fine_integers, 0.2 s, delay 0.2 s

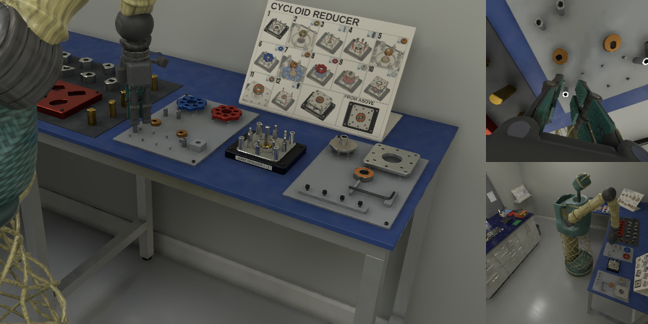R 521 60 48, 0 -1 -100, -42 -91 1, 24. Base. Camera -329 -1062 722, 64 58 -50, 69 -72 5
52118,6025,4803,30620,-6717,15,2386,0,0,0

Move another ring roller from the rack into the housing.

52206,5872,4551,30665,-6717,10,2386,-1,1,0
